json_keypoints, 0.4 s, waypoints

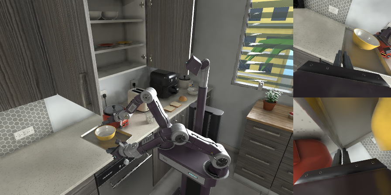R 227 -688 1021, 29 -82 -49, 94 15 31, 7. L 408 -390 1019, 10 -89 -45, -98 -16 10, 9. Camera 899 398 1802, -68 -61 -41, -66 75 -2
{"right": {"points": [192.2, -589.8, 1080.0, 214.4, -690.2, 1016.6, 240.1, -686.1, 1025.1]}, "left": {"points": [396.0, -283.3, 1072.6, 393.6, -392.3, 1020.4, 421.7, -387.8, 1017.5]}}

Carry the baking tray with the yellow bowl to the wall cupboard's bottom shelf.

{"right": {"points": [153.2, -571.8, 1103.1, 174.0, -673.2, 1041.5, 193.1, -671.0, 1047.7]}, "left": {"points": [369.7, -275.0, 1096.0, 366.9, -383.4, 1043.5, 386.7, -381.1, 1041.7]}}
